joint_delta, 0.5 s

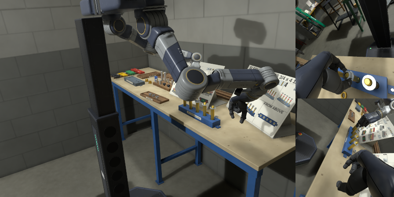R joints 84 50 -80 67 86 -90 -102, 376 -406 143, 0 0 -100, 14 99 0, 23, tips 16 20 124, 15 73 125, 7 43 74, -10 41 66, -21 39 60. L joints 7 60 -87 46 103 -79 -108, 440 -8 119, 0 0 -100, 77 64 0, 10, tips 16 -29 124, 15 -64 125, 6 -45 63, -10 -43 56, -21 -42 51. Torso joints 809. Base. Camera -357 -979 595, 43 83 -35, 87 -48 -8

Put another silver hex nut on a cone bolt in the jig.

R501500500500500500500499t500500500i500500500m500500500r500500500l500500500 L498498501500497499503512t499509500i500491500m500502507r500501505l500501504 B500500500
